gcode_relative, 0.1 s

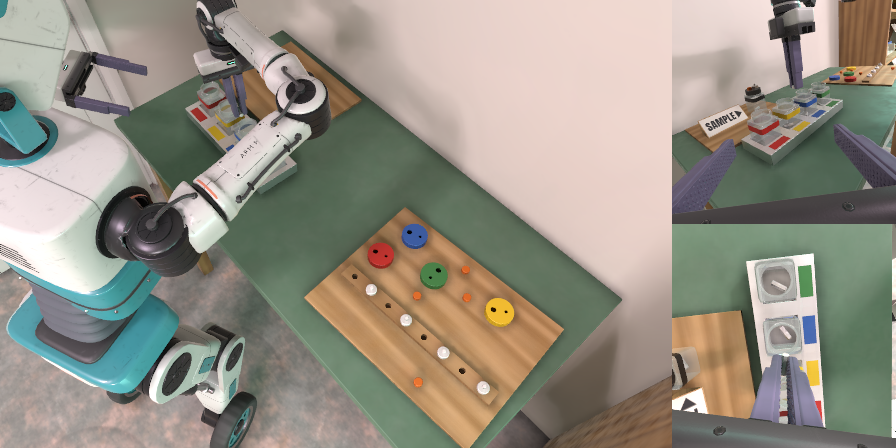R 493 -64 124, -1 -1 -100, -77 64 0, 8. L 444 202 118, 33 -92 -21, -94 -33 0, 128. Base. Camera -199 -640 996, 48 23 -84, 43 -90 0

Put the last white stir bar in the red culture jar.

T1 G91 G1 X9.5 Y20.5 Z-0.1 A0.0 B0.0 C1.3 S6.2
